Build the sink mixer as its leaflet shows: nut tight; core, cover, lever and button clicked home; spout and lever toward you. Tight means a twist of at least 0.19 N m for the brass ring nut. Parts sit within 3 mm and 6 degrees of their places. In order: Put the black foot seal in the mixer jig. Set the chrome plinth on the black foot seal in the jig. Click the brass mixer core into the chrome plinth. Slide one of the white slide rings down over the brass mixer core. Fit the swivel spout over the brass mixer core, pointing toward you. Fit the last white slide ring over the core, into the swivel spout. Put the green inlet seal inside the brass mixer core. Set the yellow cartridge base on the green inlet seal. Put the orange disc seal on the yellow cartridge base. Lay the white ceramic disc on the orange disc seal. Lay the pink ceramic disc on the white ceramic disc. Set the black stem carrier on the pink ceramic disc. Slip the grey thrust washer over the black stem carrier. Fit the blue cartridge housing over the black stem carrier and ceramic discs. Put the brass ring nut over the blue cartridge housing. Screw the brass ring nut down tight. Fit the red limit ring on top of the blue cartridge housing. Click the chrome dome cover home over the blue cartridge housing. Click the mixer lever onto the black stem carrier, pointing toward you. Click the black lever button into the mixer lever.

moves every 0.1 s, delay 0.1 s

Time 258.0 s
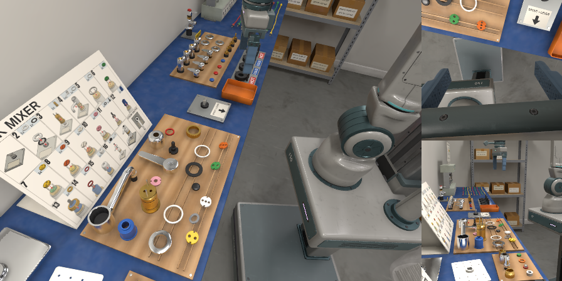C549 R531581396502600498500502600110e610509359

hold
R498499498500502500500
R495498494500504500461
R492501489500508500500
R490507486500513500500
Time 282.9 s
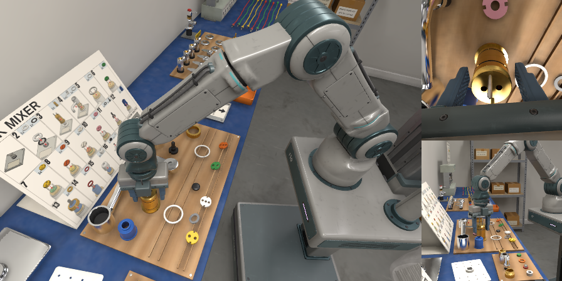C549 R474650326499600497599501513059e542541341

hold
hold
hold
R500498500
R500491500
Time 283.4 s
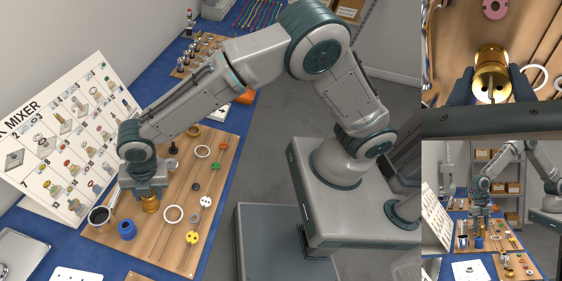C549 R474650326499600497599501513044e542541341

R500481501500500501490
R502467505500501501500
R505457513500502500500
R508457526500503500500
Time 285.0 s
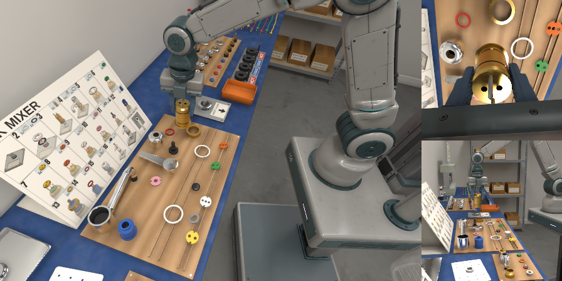C549 R493623386498600498599501489044e565521365

R515504551500506500500
R515505552501506500500
R515507552501506500500
R516509551500506500500
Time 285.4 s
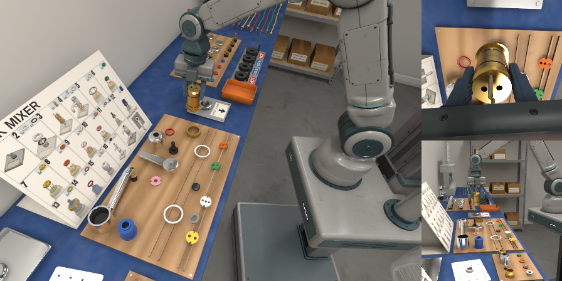C549 R500625408498600498598501480044e565522372

R516512549500506500500
R515515546500505500500
R513518541500504500500
R508517528
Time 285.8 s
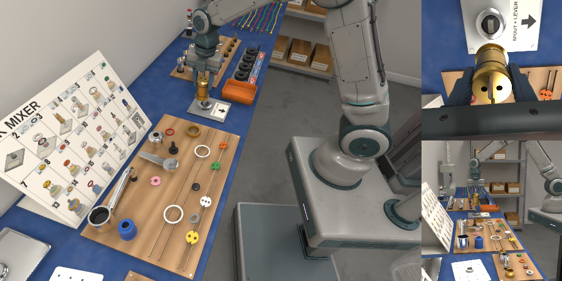C549 R507631429498600498596501472044e562526382

R504515514501501500500
R502511504
R501506500
R501502500
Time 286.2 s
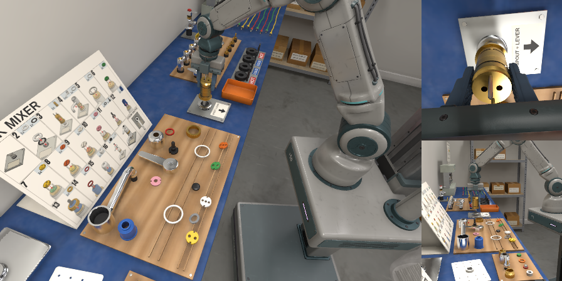C549 R510639437498600499595501470044e559530387

hold
hold
hold
R500499499
R500502499499500500500
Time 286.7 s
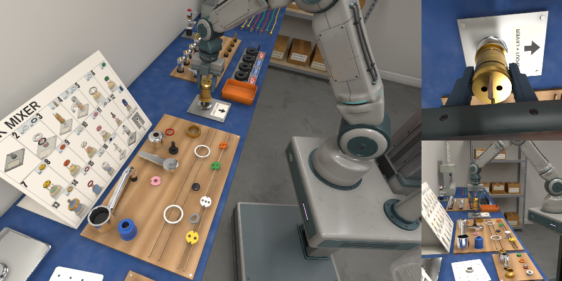C549 R510640437498600499595501470044e559530387

R500505499
R500507500
R500510500
R500512500
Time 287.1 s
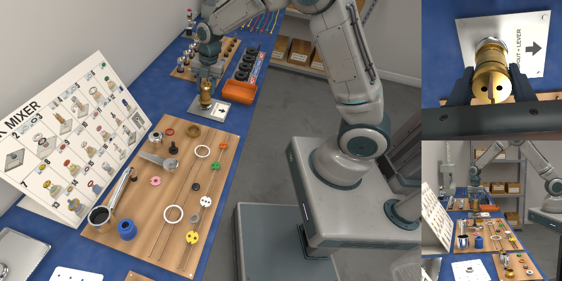C549 R510643437498600498595501470044e558531388

R500510500
R500507500
R500506499
R499507500500500500500
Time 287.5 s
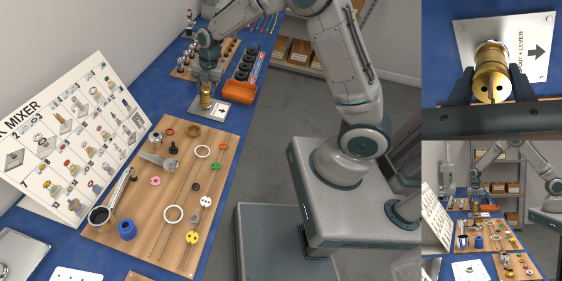C549 R510647437498600498595501470044e556533389

hold
hold
R500503500
R500502500500500500514
R500502500500500500510
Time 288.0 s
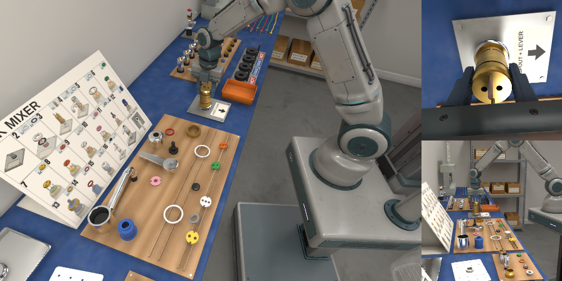C549 R510647437498600498595501470044e556533389

hold
hold
R500498499
R500490500
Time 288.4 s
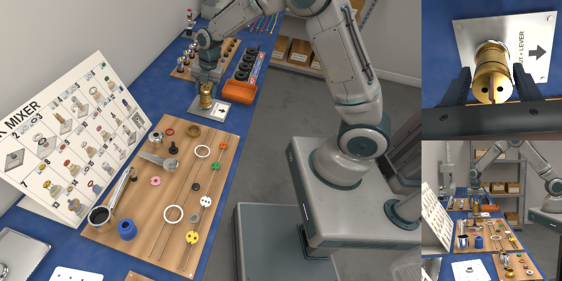C549 R510647437498600498595501470054e556533389

R500480499
R500468496499500500500
R500462489497500501515
R500473470493500502500
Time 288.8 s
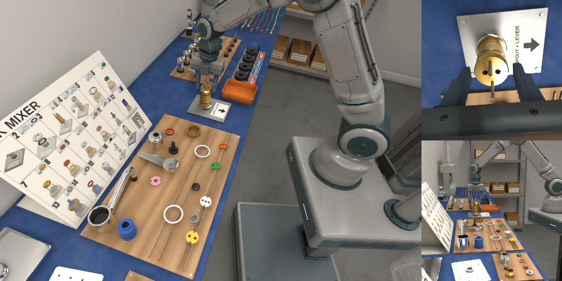C549 R509635435497600496595502470068e561528386

R500490451488500503500
R500503443486500504500
R501508443485500504500
R502512443485500504500
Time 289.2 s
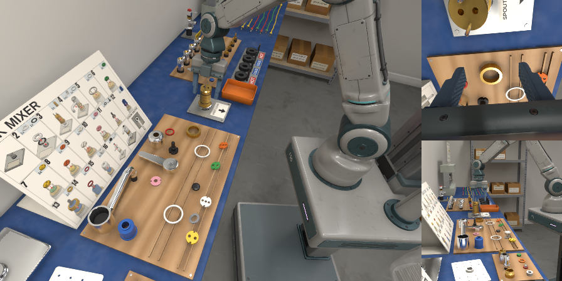C549 R509633415492598480595502469069e566524382

R501515443486500504500
R500519444486500504500e501501505
R500521446486500504500
R500523451487500504500
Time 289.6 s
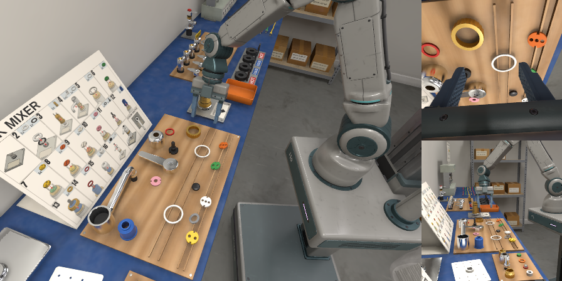C549 R509640390486591461595501469069e568523382

R500525457489500503500
R500523471492501502500
R501520485
R501514495498500501500
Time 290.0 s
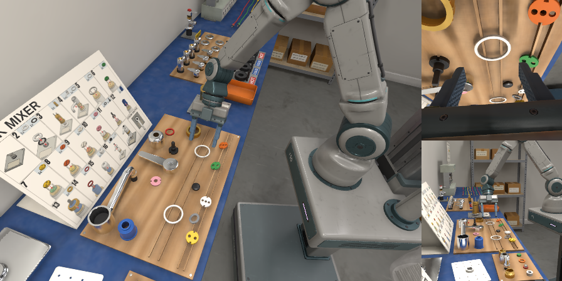C549 R508650375482584449595501468069e563527386

R501509498
hold
R500501500
R500500500
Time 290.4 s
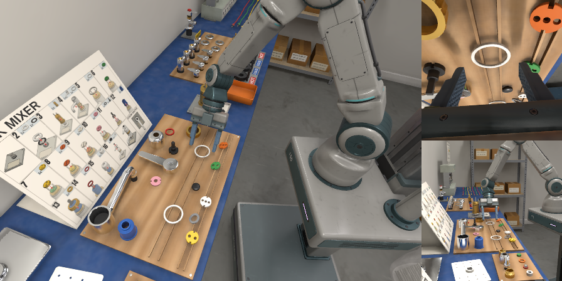C549 R509653374482583448595501469069e561529388

hold
R500501500
R500505500
R500510500
R500511500
R500510500
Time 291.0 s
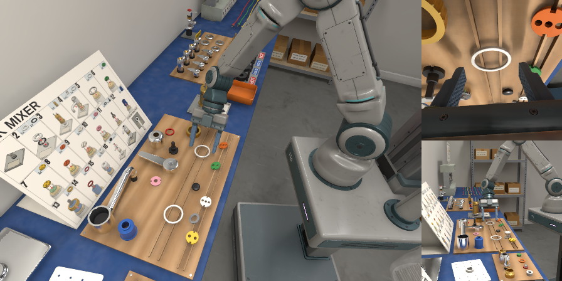C549 R509655374482583448595501469069e560531389

R500507500
R500504500
R500502500
hold
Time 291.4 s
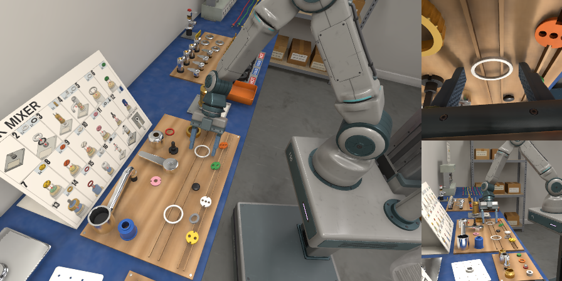C549 R508658374482583448595501469069e558532391

hold
R501500500501500500479
hold
R500500500500500500500
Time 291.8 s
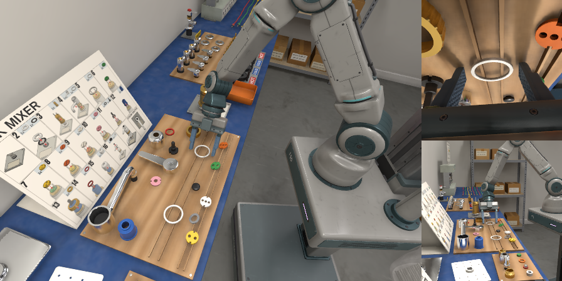C549 R509659374482584448595501469063e558532391

hold
R500498500
R500492500500500500493
R500484502500500500504
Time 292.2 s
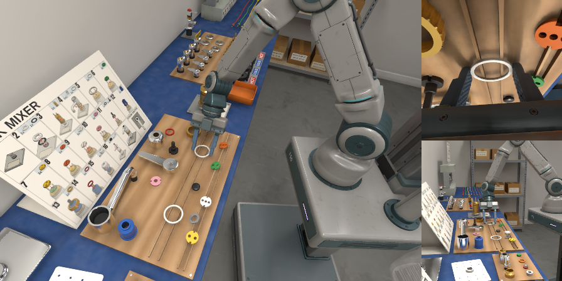C549 R509658374482584448595501469053e559532390

R500475511
R500468521
R500467532
R499469539
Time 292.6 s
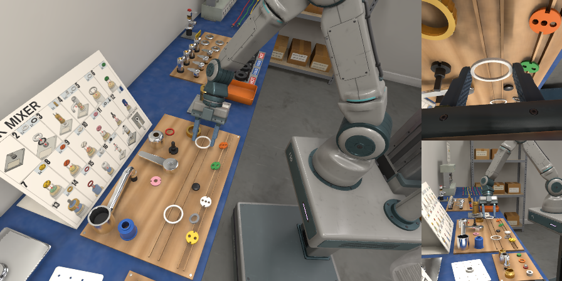C549 R509648379482584449595502469053e564527388

R499472544
R499474545
R500477546
R500479547
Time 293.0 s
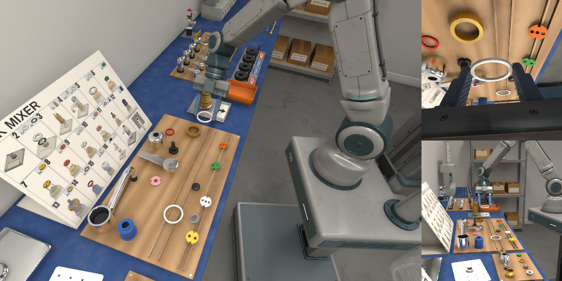C549 R509636397482584448595502469053e568526390

R499481548
R499483548
R499487549
R500492548
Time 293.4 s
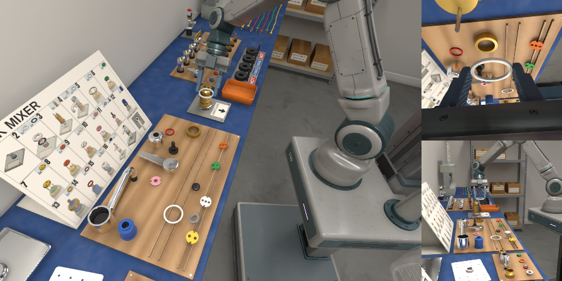C549 R509627417482584448595501469053e568529396

R500504539
R499516528
R499521515
R499519505
